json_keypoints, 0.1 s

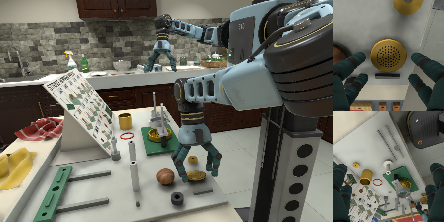R 377 -293 252, 9 24 -97, -94 35 0, 112, tips 18 -66 131, 19 66 131, -19 66 131, -19 -66 131. L 306 248 42, -5 26 -97, -99 -17 0, 64, tips 19 40 131, 19 -40 131, -19 -40 131, -19 40 131. Base. Camera 398 680 377, -3 -94 -34, -100 5 -4
{"right": {"points": [366.3, -322.4, 367.5, 439.1, -316.3, 251.8, 315.7, -270.2, 251.5], "thumb": [18.1, -66.3, 131.0], "index": [18.6, 66.5, 130.8], "middle": [-18.6, 66.4, 130.8], "ring": [-18.6, -66.4, 131.1]}, "left": {"points": [312.2, 217.0, 157.7, 265.1, 240.6, 42.0, 347.8, 254.7, 41.6], "thumb": [18.5, 39.9, 131.4], "index": [18.6, -40.2, 131.3], "middle": [-18.6, -40.0, 131.3], "ring": [-18.6, 40.0, 131.2]}, "base": [0.0, 0.0, 0.000]}

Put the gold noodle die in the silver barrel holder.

{"right": {"points": [366.3, -322.4, 367.5, 439.1, -316.2, 251.8, 315.7, -270.2, 251.6], "thumb": [18.1, -66.2, 131.1], "index": [18.6, 66.4, 130.9], "middle": [-18.6, 66.3, 130.9], "ring": [-18.6, -66.3, 131.1]}, "left": {"points": [313.1, 219.4, 151.8, 265.7, 242.9, 36.1, 348.9, 257.1, 35.7], "thumb": [18.5, 39.6, 131.4], "index": [18.6, -40.5, 131.3], "middle": [-18.6, -40.4, 131.3], "ring": [-18.6, 40.4, 131.2]}, "base": [-0.1, 0.0, 0.000]}
